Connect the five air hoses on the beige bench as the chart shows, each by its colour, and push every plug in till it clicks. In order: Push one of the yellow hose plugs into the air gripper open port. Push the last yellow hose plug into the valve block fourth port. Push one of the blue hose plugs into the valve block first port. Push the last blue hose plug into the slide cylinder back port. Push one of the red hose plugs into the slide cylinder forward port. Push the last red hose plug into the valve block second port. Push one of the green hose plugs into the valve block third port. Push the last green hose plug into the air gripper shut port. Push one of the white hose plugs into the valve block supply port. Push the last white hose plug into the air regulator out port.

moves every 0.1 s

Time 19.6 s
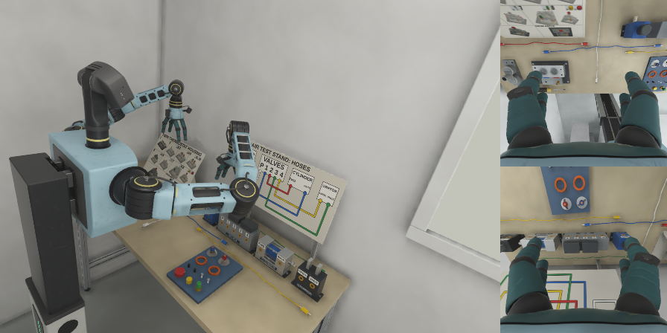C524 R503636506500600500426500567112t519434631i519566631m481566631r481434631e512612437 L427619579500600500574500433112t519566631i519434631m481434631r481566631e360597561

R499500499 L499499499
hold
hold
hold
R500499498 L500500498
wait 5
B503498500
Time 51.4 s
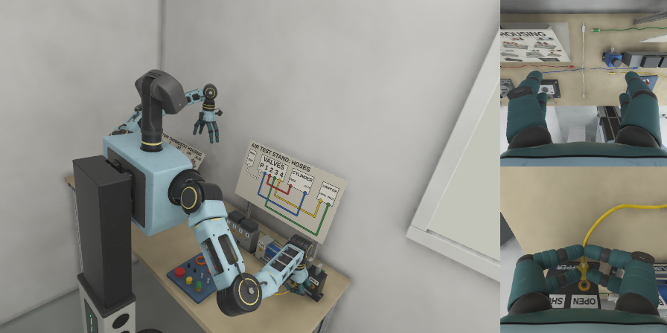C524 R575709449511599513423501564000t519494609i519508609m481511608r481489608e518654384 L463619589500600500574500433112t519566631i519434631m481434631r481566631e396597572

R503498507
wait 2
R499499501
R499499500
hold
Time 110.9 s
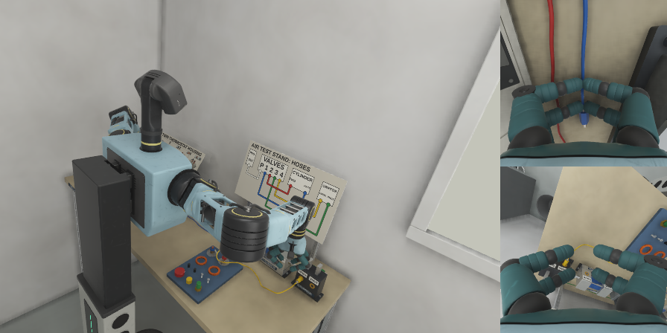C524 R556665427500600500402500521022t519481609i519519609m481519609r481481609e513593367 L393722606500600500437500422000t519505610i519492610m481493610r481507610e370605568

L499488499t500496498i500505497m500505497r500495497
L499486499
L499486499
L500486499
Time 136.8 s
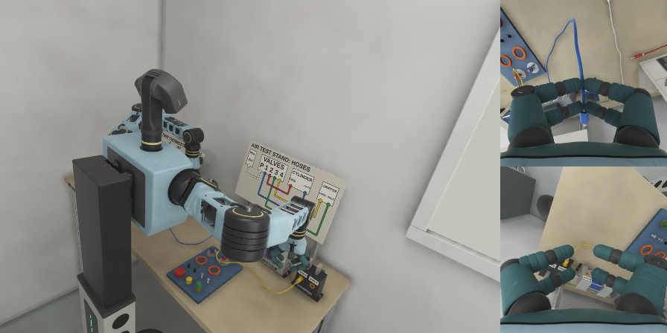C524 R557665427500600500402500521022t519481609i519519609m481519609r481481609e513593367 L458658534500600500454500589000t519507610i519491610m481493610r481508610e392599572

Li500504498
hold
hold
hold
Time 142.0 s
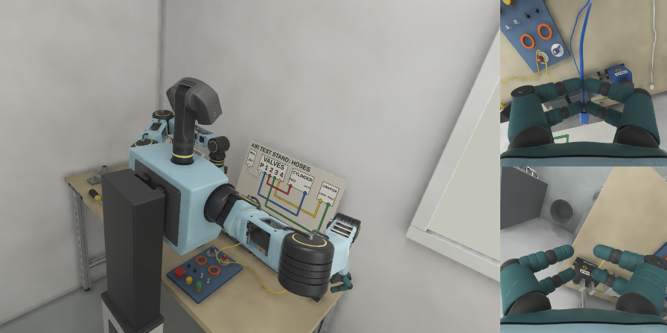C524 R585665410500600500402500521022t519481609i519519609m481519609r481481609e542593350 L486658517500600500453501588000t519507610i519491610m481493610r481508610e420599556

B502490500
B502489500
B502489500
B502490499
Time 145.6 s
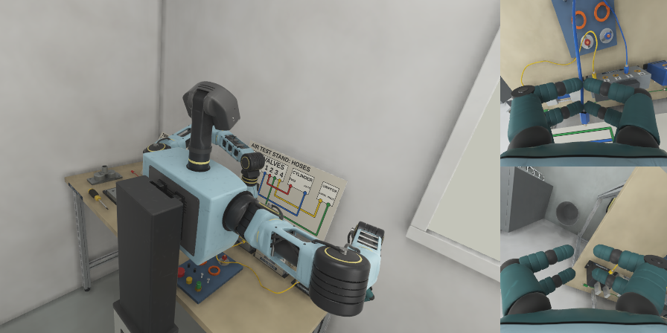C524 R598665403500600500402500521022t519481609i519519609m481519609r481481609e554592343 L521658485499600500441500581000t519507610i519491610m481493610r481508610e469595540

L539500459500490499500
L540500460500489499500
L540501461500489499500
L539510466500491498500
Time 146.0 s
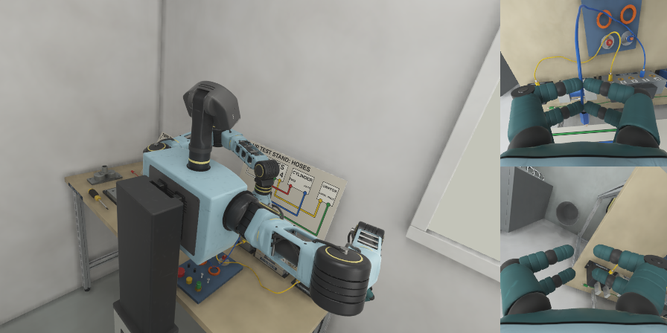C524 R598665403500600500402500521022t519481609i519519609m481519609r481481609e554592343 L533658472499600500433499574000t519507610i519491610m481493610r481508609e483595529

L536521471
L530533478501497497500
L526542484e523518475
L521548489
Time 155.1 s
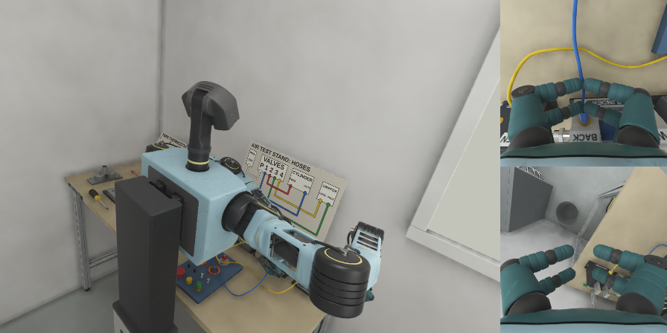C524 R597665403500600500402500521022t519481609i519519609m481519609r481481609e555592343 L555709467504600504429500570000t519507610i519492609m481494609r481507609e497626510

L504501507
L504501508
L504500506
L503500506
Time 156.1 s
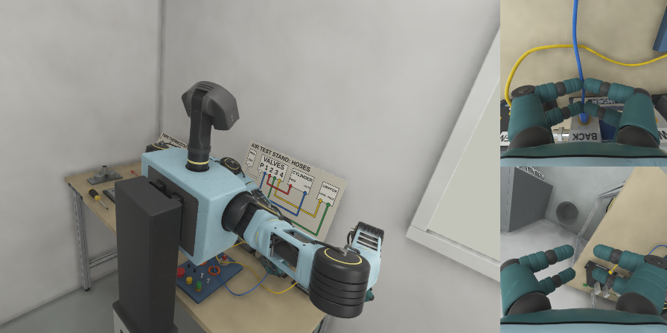C524 R597665403500600500402500521022t519481609i519519609m481519609r481481609e555592343 L556709468505600505429500570000t519507610i519492609m481494609r481507609e497627510

L499500501
L498500500
L497500499
L497500498
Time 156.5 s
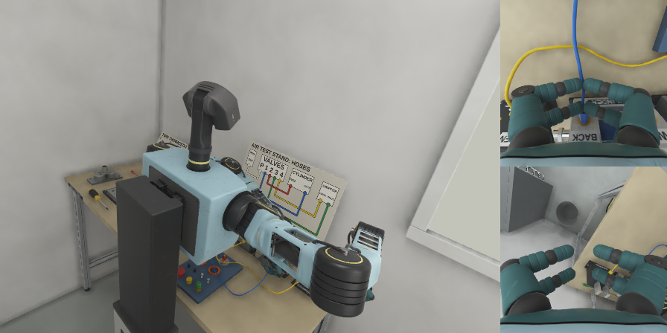C524 R598665403500600500402500521022t519481609i519519609m481519609r481481609e555592343 L556709468504600504429500570000t519507609i519492609m481494609r481507609e497627510

L496500497
hold
Lt500495497i500507496m500506496r500495496
Lt500496497i500506496m500505496
L497499498t500495497i500507496m500506496
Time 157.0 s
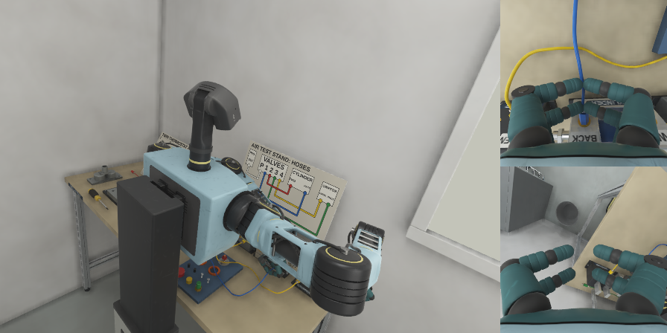C524 R598665403500600500402500521022t519481609i519519609m481519609r481481609e554592343 L555709468504600504428500570000t519507610i519491609m481494609r481507609e497627510

Lt500495496i500508495m500506495r500494495
Lt500494496i500509494m500507495r500493495
hold
Lt500498497i500504496m500503497r500497497
Lt500506499i500496499m500494499r500505499
Lt500511499i500490499m500488500r500511500
Lt500512500i500489500m500487500r500512500
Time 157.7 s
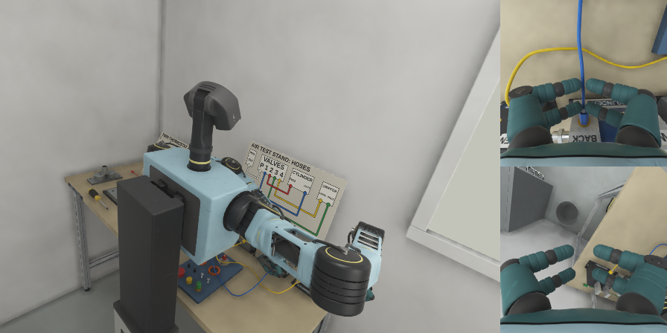C524 R598665403500600500402500521022t519481609i519519609m481519609r481481609e554592343 L555709467504600504429500570008t519512609i519488609m481489609r481511609e497627510

hold
Lt500503500i500497500m500496500r500504500
Lm500499500r500501500
hold
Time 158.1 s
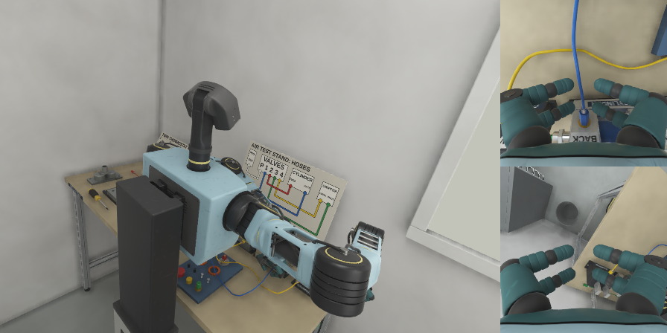C524 R598665403500600500402500521022t519481609i519519609m481519609r481481609e554592343 L555709467504600504429500570023t519520609i519481609m481481609r481519609e497627510

hold
hold
L499483499t500503500i500496500m500497500r500504500
L500467499
L498453501499500501500m500497500r500503500e499476511
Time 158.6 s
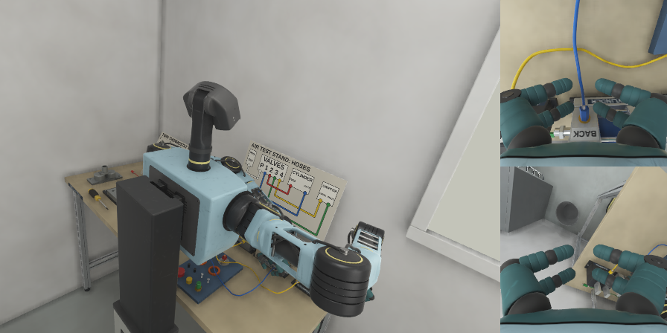C524 R598665403500600500402500521022t519481609i519519609m481519609r481481609e554592343 L555706467504600504429500570027t519522609i519478609m481479609r481522609e497625511

L495448504498501502500
L490447508496501503500
L487450509496501504500
L489464508
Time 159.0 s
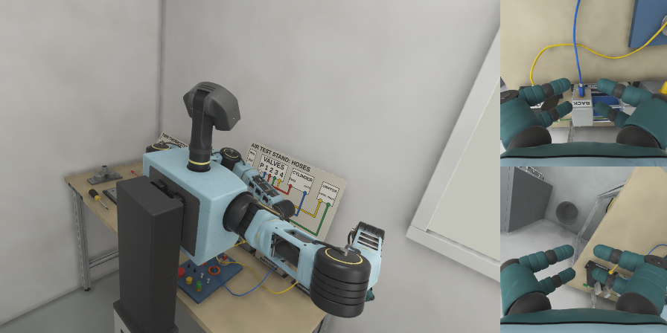C524 R598665403500600500402500521022t519481609i519519609m481519609r481481609e554593343 L553690468502600501429501571030t519523609i519477609m481477609r481523609e496617517

L492479505
L496491502
hold
hold
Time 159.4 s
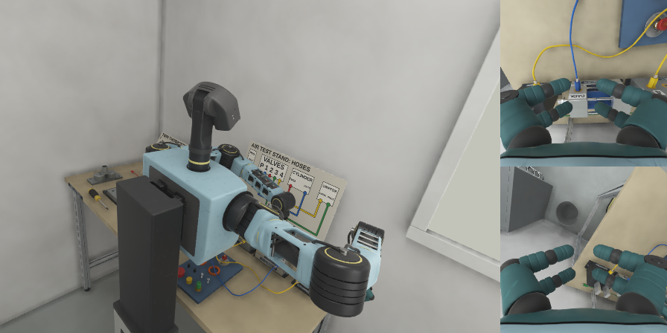C524 R598665403500600500402500521022t519481609i519519609m481519609r481481609e554592343 L552685470500600500429500571030t519523609i519477609m481477609r481523609e494615519

hold
B500501500
B500510500
B500525500
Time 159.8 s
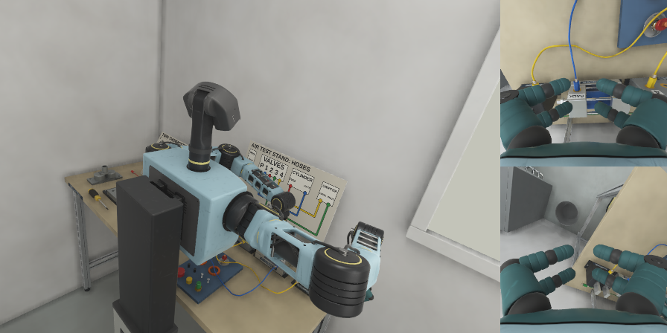C524 R597666404500600500402500521022t519481609i519519609m481519609r481481609e553592344 L551685471500600500429499571030t519523609i519477609m481477609r481523609e494615519

B500540500
B500548500
B500549500
B500540500
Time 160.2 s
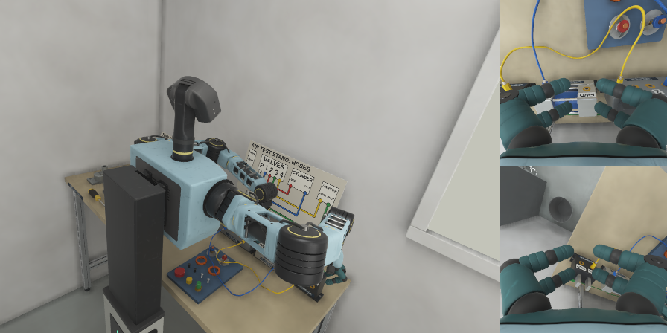C524 R581665419501600499402501521022t519481609i519519609m481519609r481481609e540592356 L535685485501600500429501571030t519523609i519477609m481477609r481523609e480615532

B500524500
hold
hold
hold
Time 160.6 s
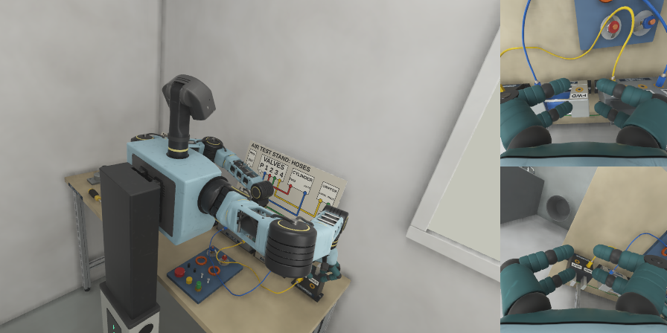C524 R580666419500600500402500521022t519481609i519519609m481519609r481481609e535592360 L534685486500600500429500571030t519523609i519477609m481477609r481523609e476615535

hold
hold
hold
hold
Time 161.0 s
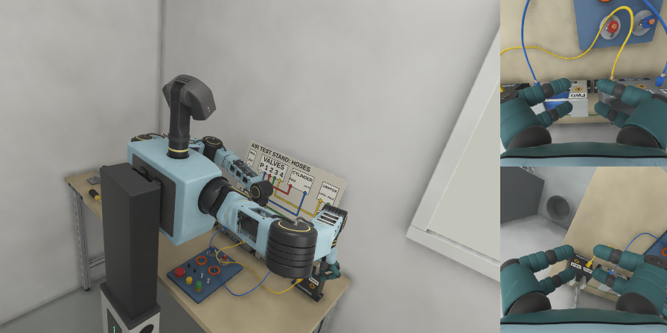C524 R579665421500600500402500521022t519481609i519519609m481519609r481481609e536592360 L533685487500600500429500571030t519523609i519477609m481477609r481523609e476615536

hold
hold
hold
hold
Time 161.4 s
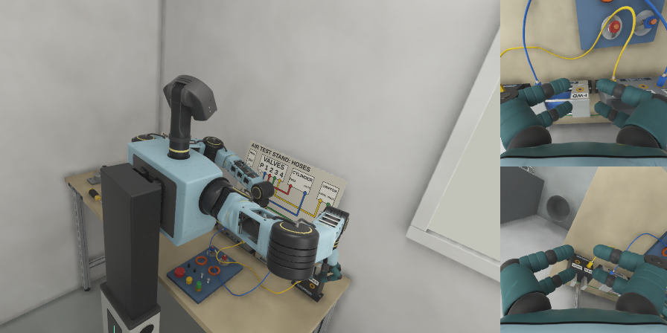C524 R580666420500600500402500521022t519481609i519519609m481519609r481481609e536592360 L533685486500600500429500571030t519523609i519477609m481477609r481523609e476615535

hold
L490497507500503500500t500508505i500493505m500493505r500507505
L483495514500506500500
L470492526500510500500t500506504m500494504
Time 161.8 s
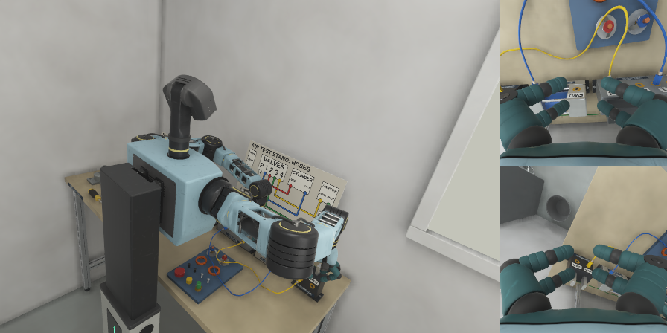C524 R579665420500600500402500521022t519481609i519519609m481519609r481481609e536592360 L531684489500600500432500573042t519529613i519472613m481472613r481528613e475615537

L460490537500514500500i500497502m500497502r500503502
L452489544500516500500
L448489546500517500500e451488543
L446490547500518500500
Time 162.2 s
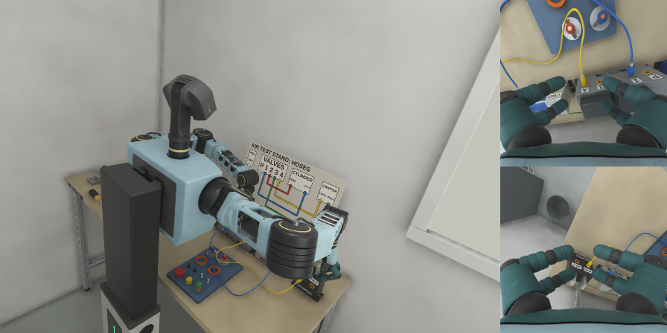C524 R579665420500600500402500521022t519481609i519519609m481519609r481481609e536592360 L518681502501600500445501583044t519530614i519470614m481470614r481530614e463612550

L445491546500518501500
L445493546500518501500
L445494546501518501500e435490526
L445495546501519501500
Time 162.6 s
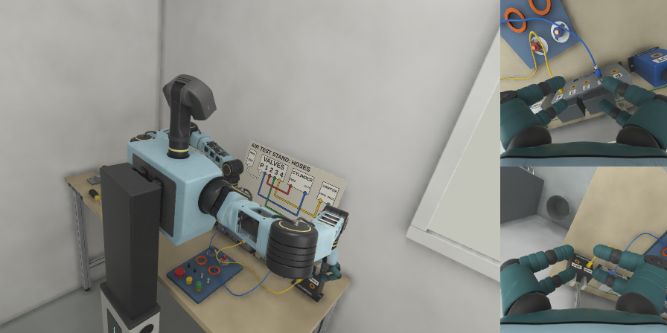C524 R579665420500600500402500521022t519481609i519519609m481519609r481481609e536592360 L502679517502600500462501592044t519530614i519470614m481470614r481530614e444609562

L444496546501519501500
L444496546500519501500
L444497546500519501500
L444499546500520501500e425498497
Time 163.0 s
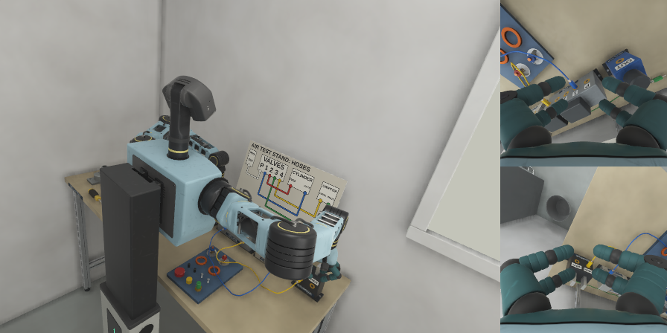C524 R579665420500600500402500521022t519481609i519519609m481519609r481481609e535593359 L486678531502600499481501598044t519530614i519470614m481470614r481530614e421608566

L444501545501522501500
L444502545501523501500
L444503544501524501500
L443505544501524501500
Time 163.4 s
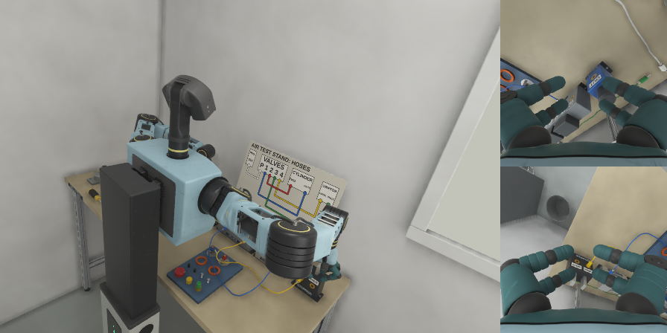C524 R579665420500600500402500521022t519481609i519519609m481519609r481481609e536593360 L470679546502600499505501600044t519530614i519470614m481470614r481530614e398609563

L443506543501524501500
L443507543501524501500
L443508543501524501500
L443510543501525501500
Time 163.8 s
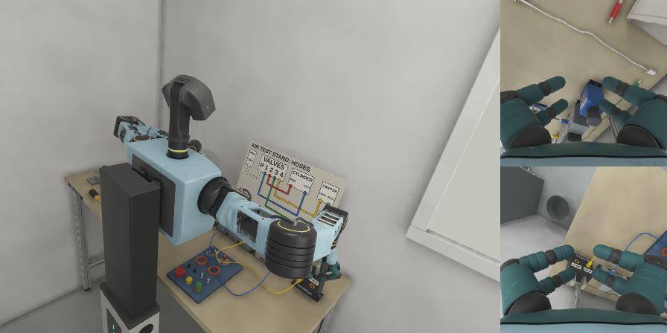C524 R579665420500600500402500521022t519481609i519519609m481519609r481481609e536593360 L454681559502600499530500595044t519530614i519470614m481470614r481530614e379612554

L443512543501525501500
L445514541501525501500
L447516540501524501500
L449521539501521501500
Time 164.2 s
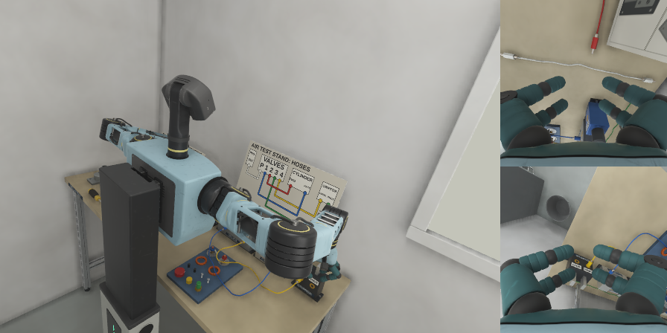C524 R579665420500600500402500521022t519481609i519519609m481519609r481481609e536593360 L438685572502600499554500584044t519530614i519470614m481470614r481530614e368613545

L453528539501516501500
L461540534501512501500
L471549528501509501500
L483549518
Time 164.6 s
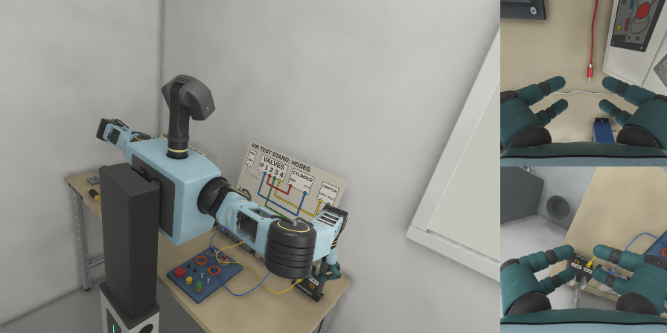C524 R579665420500600500402500521022t519481609i519519609m481519609r481481609e536593360 L427697583501600498565501576044t519530614i519470614m481470614r481530614e367614543

L491543511
L496529505
hold
hold
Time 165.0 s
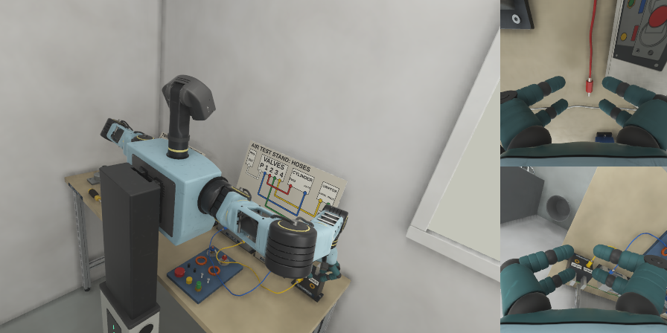C524 R579665420500600500402500521022t519481609i519519609m481519609r481481609e536593360 L426706585501600499566501575044t519530614i519470614m481470614r481530614e370615547

hold
L500500499501500500500
hold
hold
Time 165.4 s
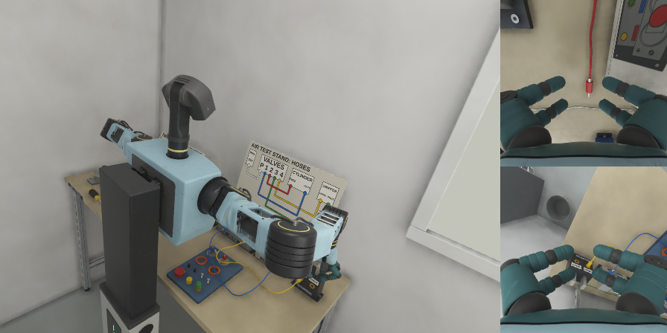C524 R579665420500600500402500521022t519481609i519519609m481519609r481481609e536593360 L426706585501600500566500575044t519530614i519470614m481470614r481530614e370615547

L498501496t500507506i500491507m500491507r500509507
L496502493t500516515i500481517m500481517r500519517
L494503491t500528515i500472515m500471515r500529515
L493503490m500478509r500522509
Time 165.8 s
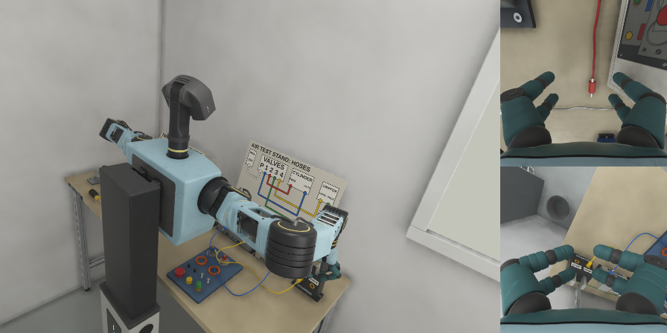C524 R579665420500600500402500521022t519481609i519519609m481519609r481481609e536593360 L425707583500600500566500575089t519553630i519448630m481448630r481552630e369615546

L493503490
L493503489
L493504490
L494504490
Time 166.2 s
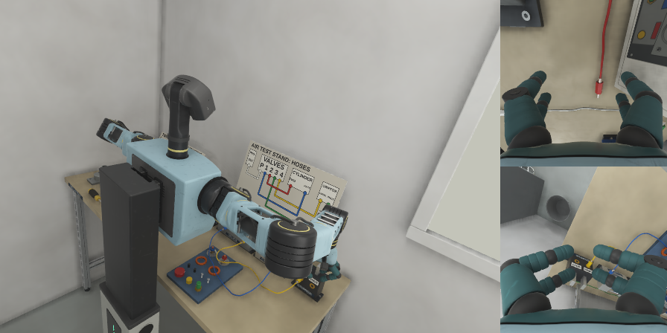C524 R579665420500600500402500521022t519481609i519519609m481519609r481481609e536593360 L423708580501600500566500575104t519560631i519440631m481440631r481560631e367614544

L495503492
hold
hold
hold
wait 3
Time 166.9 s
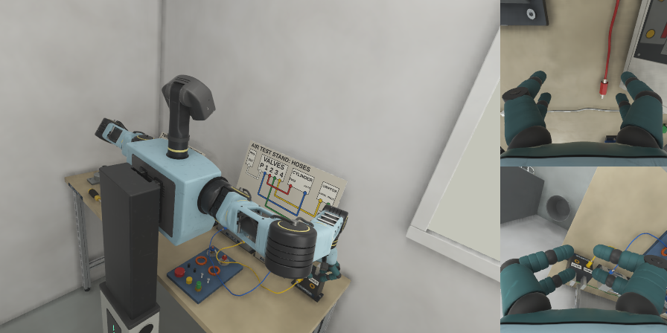C524 R579665420500600500402500521022t519481609i519519609m481519609r481481609e536593360 L422709579501600500566500575104t519560631i519440631m481440631r481560631e367614543

hold
L500499499
hold
hold
L500500499
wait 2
L501502499
L501505499
L502510498
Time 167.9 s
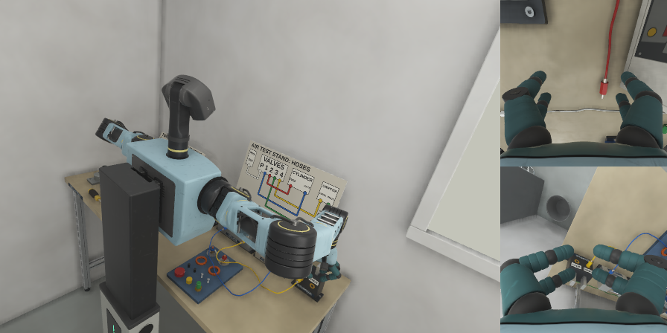C524 R579665420500600500402500521022t519481609i519519609m481519609r481481609e536593360 L422710578500600500566500575104t519560631i519440631m481440631r481560631e367614543

L502514498
L501516499
L500517499
L500515499
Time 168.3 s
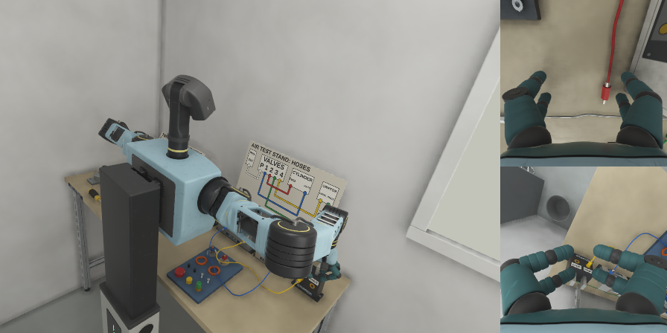C524 R579665420500600500402500521022t519481609i519519609m481519609r481481609e536593360 L423715578500600500566500575104t519560631i519440631m481440631r481560631e369615546

L499512499
L499508499
hold
hold
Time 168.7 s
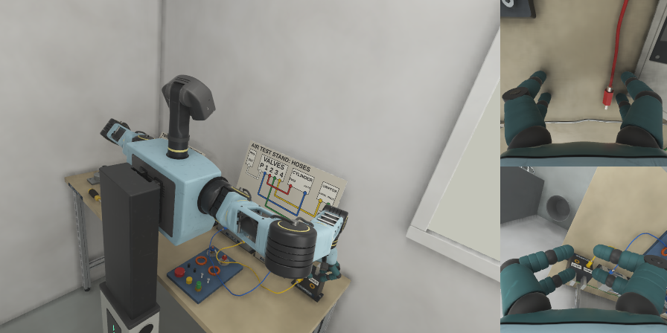C524 R579665420500600500402500521022t519481609i519519609m481519609r481481609e536593360 L423717578500600500566500575104t519560631i519440631m481440631r481560631e370616547

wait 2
L498499498
L496499496
L494499492
L492500489
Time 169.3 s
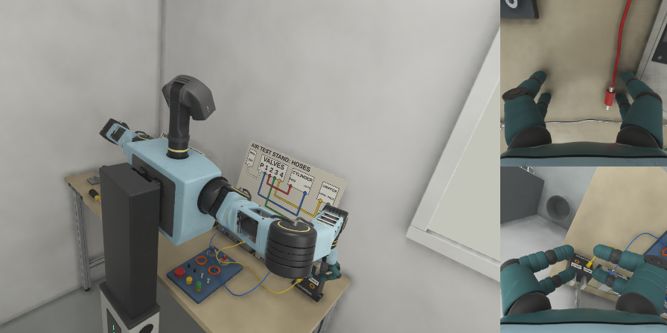C524 R579665420500600500402500521022t519481609i519519609m481519609r481481609e536593360 L422717577500600500566500575104t519560631i519440631m481440631r481560631e370615546

L490500487
L488500486
L488500486
L488500486
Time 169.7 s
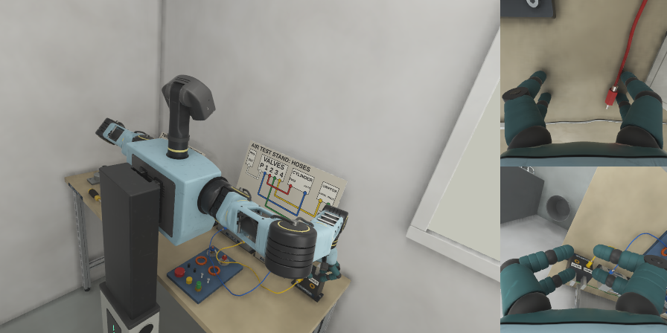C524 R579665420500600500402500521022t519481609i519519609m481519609r481481609e536593360 L419717574501600500566500575104t519560631i519440631m481440631r481560631e367615543

L490500487
L492500490
L495500493
hold
